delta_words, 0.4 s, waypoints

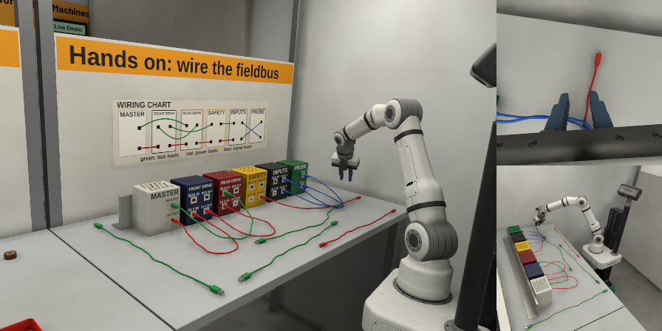R 465 396 1677, 23 88 41, 88 0 -48, 28. Base. Camera 510, 1 21 98, 100 -6 0

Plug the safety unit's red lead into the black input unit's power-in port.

R right 73 down 23 away 41 cw 15 B500500500
